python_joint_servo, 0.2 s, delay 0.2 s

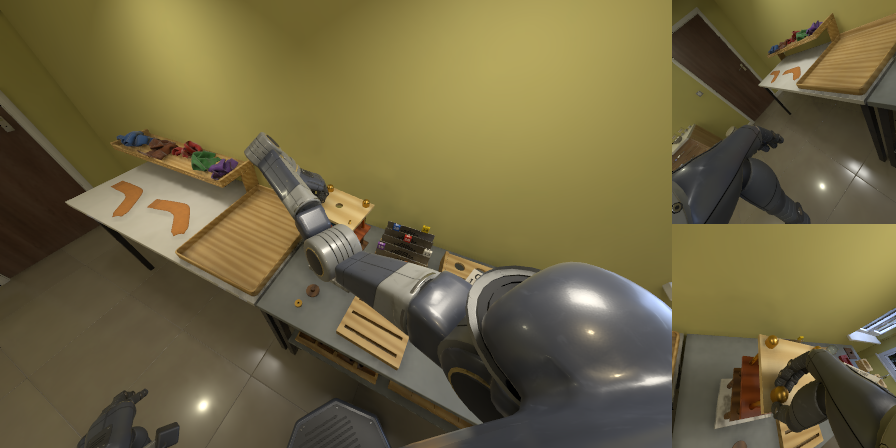R joints -13 71 4 33 -42 -109 92, 644 -210 387, 0 0 -100, -5 -100 0, 19, tips 14 29 124, 24 63 126, 6 63 124, -10 43 56, -22 42 51. L joints 69 -40 -16 134 22 -62 -48, 296 295 254, 12 3 -99, -95 -28 -13, 96, tips 15 12 123, 21 -106 124, 4 -106 125, -13 -107 122, -28 -104 102. Torso joints 758. Base. Head -26 46. Camera 106 -35 861, 63 -30 -72, -44 -90 0
right.servo_j([-0.223, 1.241, 0.069, 0.581, -0.737, -1.907, 1.605])
right.gripper.move(0.019)
right.move_thumb(0.014, 0.029, 0.124)
right.move_index(0.024, 0.063, 0.126)
right.move_middle(0.006, 0.063, 0.124)
right.move_ring(-0.010, 0.043, 0.056)
right.move_little(-0.022, 0.042, 0.051)
left.servo_j([1.208, -0.707, -0.275, 2.337, 0.377, -1.083, -0.841])
left.gripper.move(0.096)
left.move_thumb(0.015, 0.012, 0.123)
left.move_index(0.021, -0.106, 0.124)
left.move_middle(0.004, -0.106, 0.125)
left.move_ring(-0.013, -0.107, 0.122)
left.move_little(-0.028, -0.104, 0.102)
torso.move(0.758)
base.move(0.000, 0.000, 0.000)
head.move(-0.450, 0.798)

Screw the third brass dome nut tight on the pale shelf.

right.servo_j([-0.166, 0.969, -0.002, 1.108, -0.573, -1.720, 0.913])
right.gripper.move(0.032)
right.move_thumb(0.015, 0.023, 0.124)
right.move_index(0.024, 0.070, 0.125)
right.move_middle(0.006, 0.069, 0.125)
right.move_ring(-0.010, 0.041, 0.060)
right.move_little(-0.022, 0.040, 0.054)
